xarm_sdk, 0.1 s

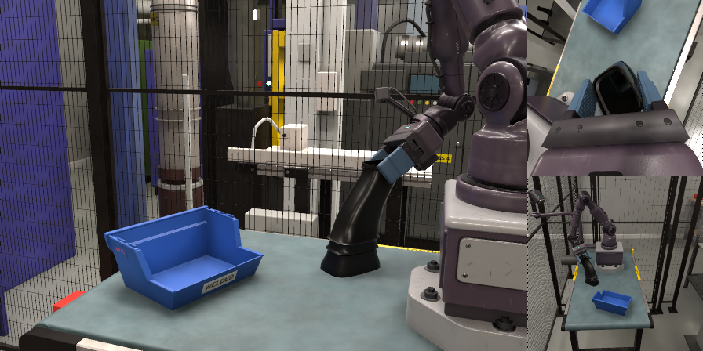R 182 -170 1004, 63 49 -59, 47 -86 -22, 64. Camera 93 693 1186, 32 -92 -22, -94 -33 0
arm.set_servo_cartesian([181.9, -170.2, 1004.5, -160.0, -50.8, 12.8])
arm.set_gripper_position(579)

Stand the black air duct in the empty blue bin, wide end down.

arm.set_servo_cartesian([181.9, -170.2, 1004.7, -159.9, -50.8, 12.7])
arm.set_gripper_position(418)
